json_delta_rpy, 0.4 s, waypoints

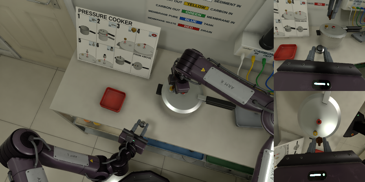R 588 -160 1036, 3 5 -100, -100 -3 -3, 23. L 446 -7 981, 76 -49 -43, -54 -84 1, 28. Camera 259 37 1912, 35 -3 -94, -8 -100 0

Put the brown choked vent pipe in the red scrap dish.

{"right": {"position": {"x": 1.2, "y": 103.2, "z": -5.4}, "rotation": {"roll": 11.3, "pitch": -2.1, "yaw": -25.1}, "grip": 0.00}, "left": {"position": {"x": -20.2, "y": 159.4, "z": 5.1}, "rotation": {"roll": -0.4, "pitch": 0.0, "yaw": 12.0}, "grip": 0.18}}
